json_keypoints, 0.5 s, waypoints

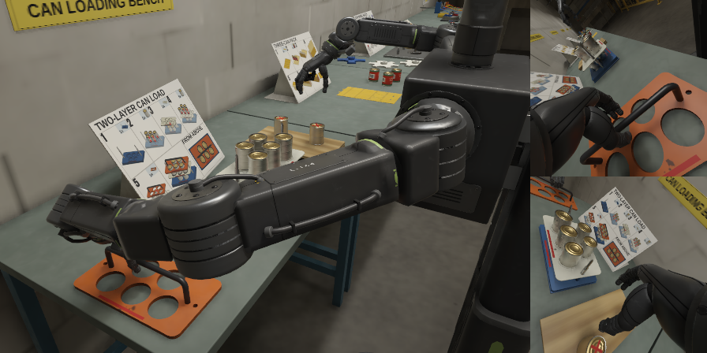R 490 -376 240, 0 0 -100, 82 57 0, 62, tips 13 2 104, 20 77 105, 5 76 105, -8 34 55, -18 32 50. L 528 340 68, 0 0 -100, -1 100 0, 31, tips 13 -20 104, 17 -62 105, 4 -64 105, -10 -64 102, -23 -65 92. Base. Camera 24 726 587, 44 -76 -49, -87 -50 -1
{"right": {"points": [490.0, -375.8, 359.9, 456.4, -399.1, 239.9, 523.7, -352.1, 240.0], "thumb": [13.1, 1.9, 104.4], "index": [20.3, 76.9, 105.3], "middle": [5.4, 76.4, 105.3], "ring": [-8.1, 33.5, 55.2], "little": [-17.9, 32.5, 50.3]}, "left": {"points": [528.2, 339.6, 188.4, 528.1, 365.6, 68.5, 528.7, 314.6, 68.3], "thumb": [12.8, -19.7, 103.9], "index": [17.5, -62.3, 105.2], "middle": [3.6, -64.4, 105.0], "ring": [-10.3, -64.0, 102.2], "little": [-23.2, -65.4, 91.7]}, "base": [0.0, 0.0, 0.000]}

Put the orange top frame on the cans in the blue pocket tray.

{"right": {"points": [490.0, -375.8, 359.9, 456.5, -399.1, 239.8, 523.6, -352.2, 240.0], "thumb": [13.1, 1.8, 104.4], "index": [20.3, 77.3, 105.2], "middle": [5.4, 76.8, 105.3], "little": [-17.6, 32.4, 50.1]}, "left": {"points": [528.3, 338.9, 175.7, 528.5, 360.4, 55.8, 529.0, 318.7, 55.6], "thumb": [12.2, -23.8, 104.7], "index": [17.5, -54.9, 105.7], "middle": [3.6, -58.7, 105.4], "ring": [-10.3, -54.2, 102.2], "little": [-23.3, -55.6, 91.7]}, "base": [-0.1, 0.1, 0.000]}
